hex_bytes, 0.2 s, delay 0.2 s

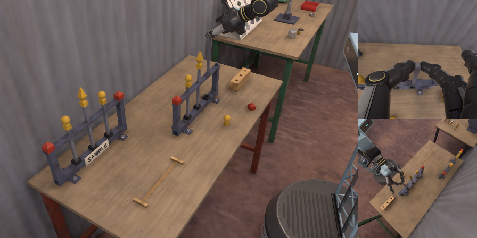R 147 578 1365, -63 62 47, 56 -4 83, 5, tips 0 -16 176, 30 94 176, 0 13 178, -30 94 177. Base. Camera 964, 0 61 79, 100 0 0

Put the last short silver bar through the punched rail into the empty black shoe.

7F7800807800800800FFF800800800800800800800800800800800800800800800
